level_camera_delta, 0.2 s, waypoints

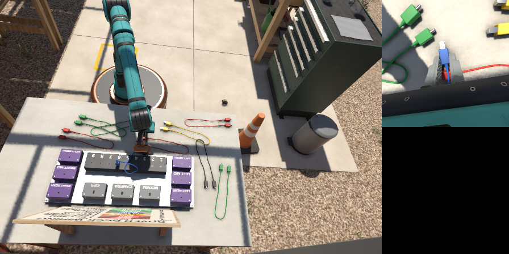R -91 1028 585, 0 96 28, 100 0 -1, 16. Camera 1889, 12 85 52, 99 -14 0

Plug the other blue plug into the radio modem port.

R500475496497500500484
